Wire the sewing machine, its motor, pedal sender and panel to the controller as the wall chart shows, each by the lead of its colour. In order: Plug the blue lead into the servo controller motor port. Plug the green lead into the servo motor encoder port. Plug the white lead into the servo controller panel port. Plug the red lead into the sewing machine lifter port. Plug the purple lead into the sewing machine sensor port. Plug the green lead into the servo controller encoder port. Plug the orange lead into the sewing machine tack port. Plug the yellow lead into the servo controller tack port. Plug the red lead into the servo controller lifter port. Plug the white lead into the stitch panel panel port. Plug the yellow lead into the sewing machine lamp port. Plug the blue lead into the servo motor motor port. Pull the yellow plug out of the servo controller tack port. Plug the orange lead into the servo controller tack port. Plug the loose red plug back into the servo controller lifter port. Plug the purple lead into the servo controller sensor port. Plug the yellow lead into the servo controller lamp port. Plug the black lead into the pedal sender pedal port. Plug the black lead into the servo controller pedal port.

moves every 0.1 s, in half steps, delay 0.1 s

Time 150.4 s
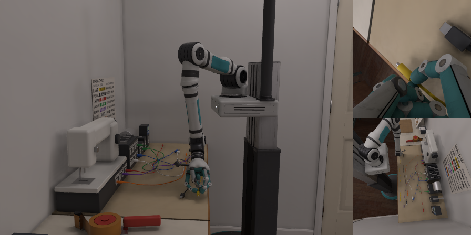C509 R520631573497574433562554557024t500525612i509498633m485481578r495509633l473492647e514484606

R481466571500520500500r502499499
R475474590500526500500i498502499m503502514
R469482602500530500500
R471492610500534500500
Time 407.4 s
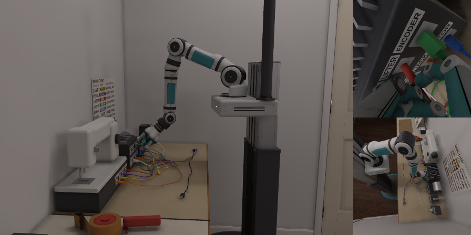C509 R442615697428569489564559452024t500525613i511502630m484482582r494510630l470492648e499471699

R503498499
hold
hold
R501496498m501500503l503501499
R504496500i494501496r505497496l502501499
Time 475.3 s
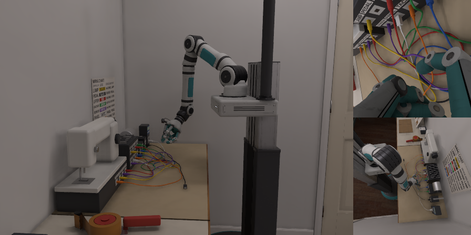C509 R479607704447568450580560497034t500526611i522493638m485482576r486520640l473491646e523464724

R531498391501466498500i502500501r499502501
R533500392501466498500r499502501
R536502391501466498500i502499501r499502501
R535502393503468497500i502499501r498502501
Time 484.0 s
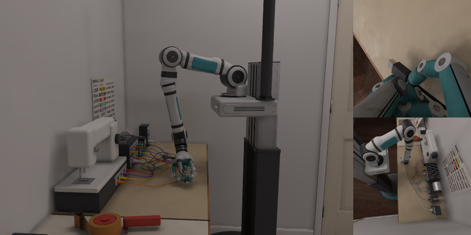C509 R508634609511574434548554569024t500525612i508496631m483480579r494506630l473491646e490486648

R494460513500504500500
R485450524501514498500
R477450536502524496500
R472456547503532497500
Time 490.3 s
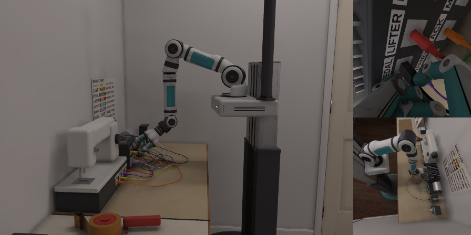C509 R441615684424563483557552436024t500525613i511501630m484481580r495510630l473491646e496474692

R488498501
R497500501
R502502501
R503500499
R503498499
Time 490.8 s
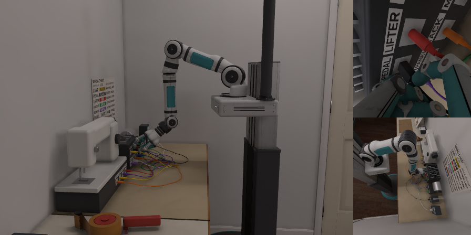C509 R441615684424562483557552436023t500525613i510499631m484481580r494508630l473491646e495475692

hold
R500498500
hold
Rm501500503
R502498501i495502497r504497497
R506498501m501500503
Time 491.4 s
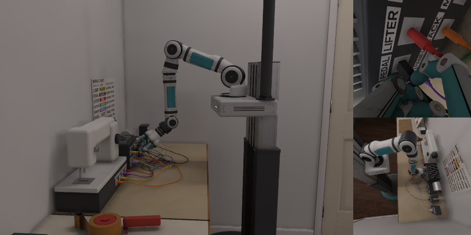C509 R441615684423562483557552436023t500525613i509498631m484481579r494507631l473491646e495475693

Rm501500503
R509498500500498500500i495502496m501500503
hold
hold
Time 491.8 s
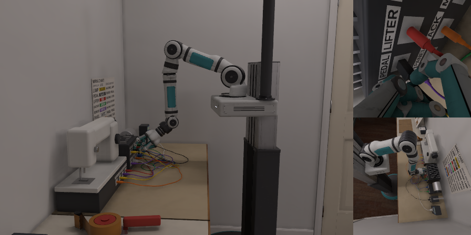C509 R442615683424562482557553437023t500525612i509497632m484481579r494507631l473491646e495475693

hold
Ri501500500r499501500
hold
Ri502499502r500503502
R502500501i502500502m501500503r500503502
Ri502500502r499502502
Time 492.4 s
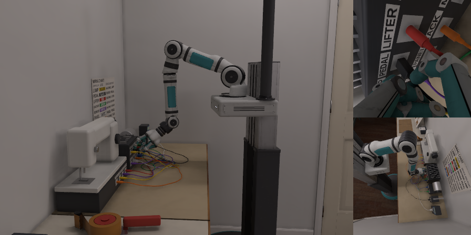C509 R443615683424562482557553437024t500525612i510497632m484481578r493508632l473491646e495475693

Ri503500502m501500503r498502502
R502498501
Rr499502502
Ri502499502r499502502
Ri502499502r499502502
Ri503499502r499502502
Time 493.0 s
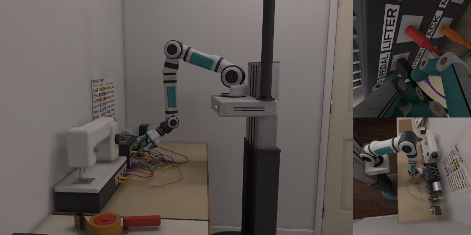C509 R442615683424562482557553437027t500526611i512496635m485482577r491513636l473491646e495475693

Rr499502502
R504496502i503500502r498503502
R515486500
R529472498500502500500i503500502m501500503r498502502
R536464494502508501500i503499502r498502502
R536464492502518501500i503499502r498503502
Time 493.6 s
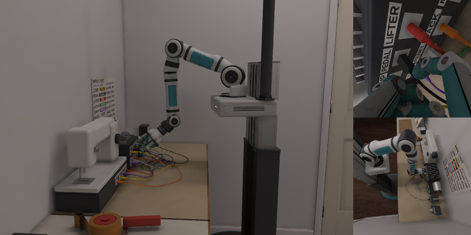C509 R446612683424562484556553436029t500526611i515496637m485482577r489515638l473491646e498470692

R532470492504526502500i503499502
R525476494506532501500i503499502r498503502
R522480495506536501500i503499502
R522480495506538501500r498503501
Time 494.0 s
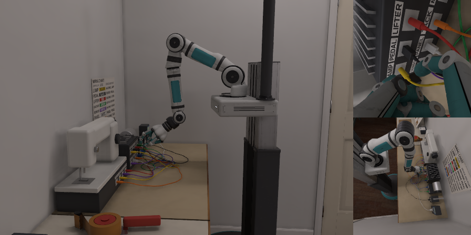C509 R452606682422562501543555428032t500526611i518494639m485482577r487518640l473491646e498465681

R523480497507538499500i503499501r498503501
R521480496507538499500i503499501r498503501
R521482496507538499500i503499501r498503501
R521482496507538499500i503499501m501500503r498503501
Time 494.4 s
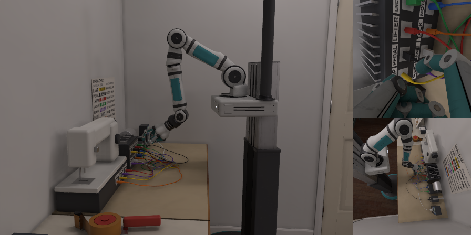C509 R457602682426562525523558422034t500526611i521493641m485482576r485521641l473491646e499461665

R521482496506538496500i503499501r498503501
R521482496506538496500i503499501m501500503r498503501
R522484495505534498500i503499501r498503501
R522484495505532498500i503499501r498503501
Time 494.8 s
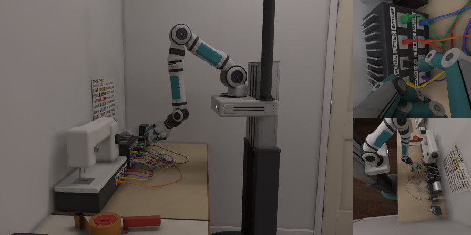C509 R461599682435562544505561421036t500526611i524493642m485482576r483524642l473491646e502458655

R519484497503528497500i503499501r498503501
R516486498502522496500i503499501r498503501
R513490499501516498500i503499501m501500503
R511492500501510498500i503499501
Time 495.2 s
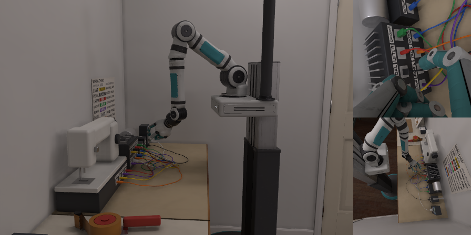C509 R466595681447562558489563423039t500526611i528491643m485482576r480527643l473491646e507455647

R506494501503506499500i503499501r499501501
Ri503499501
R501500503500500500500i503499501
Ri503499501r500501501
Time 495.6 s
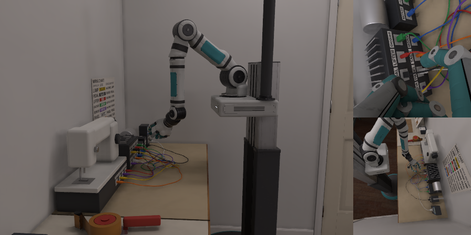C509 R467595681450561561487564424040t500526611i530490644m485482576r479529644l473491646e507455646

Ri503499501r500501501
Ri503499501
R502498501r499501501
R504484502498500499500t500477524i488504502m514520558r508489502l505502501
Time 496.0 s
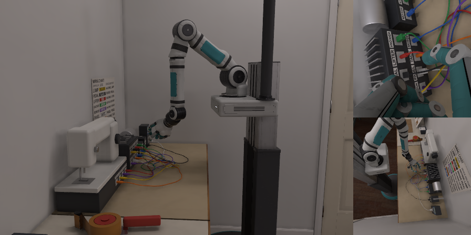C509 R467595681449562561487564424041t500526611i534489645m486482575r479530645l473491646e507455646

R506458505495500496500t500449535i491503501m527538570r506491501l502501500
R510440507492500494500t500452529i496501501m531543564r503495500l498499500
R512434508490500493500t500469511i504498500m529536531r497503499l493498500
R510434507490500493500t500481503i509497500m520523510r494508500l490497500
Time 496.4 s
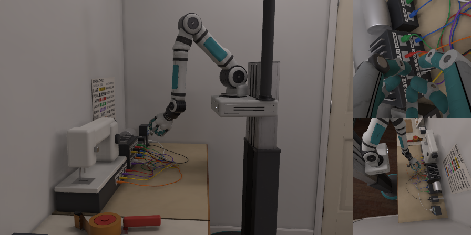C509 R468584682452566557489560421033t500476645i528491647m511518643r483523646l473491647e518443652

R507434503493500492500t500484501i510497500m513515503r493509500l489496500
R505448502494500495500t500484501i511496500m510513501r493510500l489496500
R503474503t500486500i511496500m508511500r493510500l488496500
R503494503t500488500i512496500m508510500r493510500l488496500
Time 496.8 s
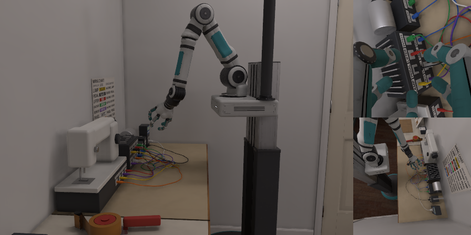C509 R469574682454571554492557418069t500457646i540487647m525534646r475534647l460487647e530434657

Rt500488500i512496500m507510500r493510500l488496500
Rt500489500i512496500m507510500r493510500l489496500
Rt500489500i511497500m507510500r493509500l489497500
Ri508498500
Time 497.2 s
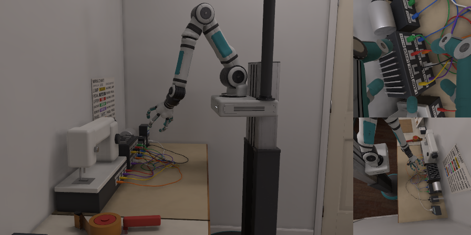C509 R469574682454571554492557418097t500443646i554482647m533546647r467546647l446482647e530434657

Rr497504500
R501498503m501501500r499502500l498499500
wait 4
R503498503
hold
R503500503
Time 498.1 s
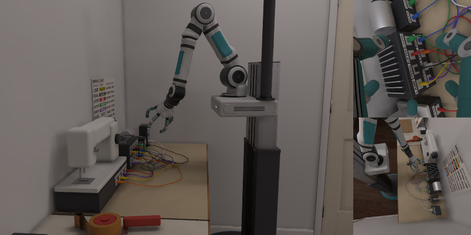C509 R469574682454571554492557418106t500439646i558481647m536549646r464549647l442481647e530434657

hold
hold
hold
hold
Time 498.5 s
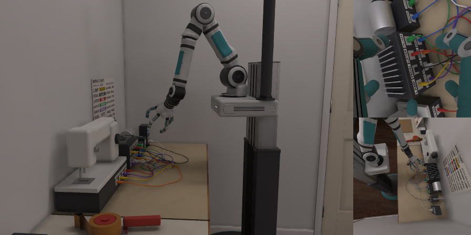C509 R469575682454571554492557418106t500439646i558481647m536549646r464549647l442481647e530434657

hold
hold
hold
hold
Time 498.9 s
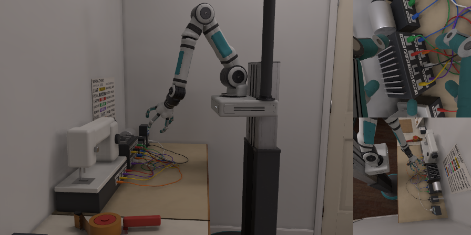C509 R469575682454571554492557418106t500439646i558481647m536549646r464549647l442481647e530434657

hold
hold
hold
hold
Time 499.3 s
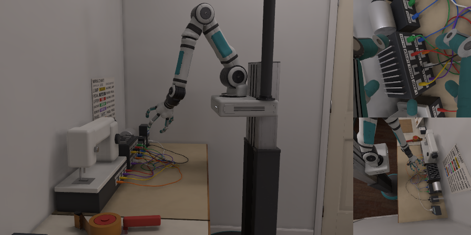C509 R469575682454571554492557418106t500439646i558481647m536549646r464549647l442481647e530434657

done
